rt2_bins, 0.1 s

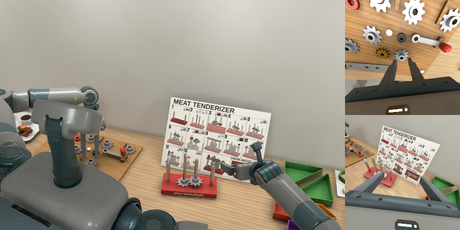R 608 -272 228, 65 53 -55, 63 -78 0, 128. L 517 352 60, -30 -17 -94, 49 -87 0, 40. Base. Camera -460 -565 1169, 73 39 -57, 49 -87 2

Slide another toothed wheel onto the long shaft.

0 128 128 128 128 128 128 0 128 128 125 128 128 128 175 128 128 128
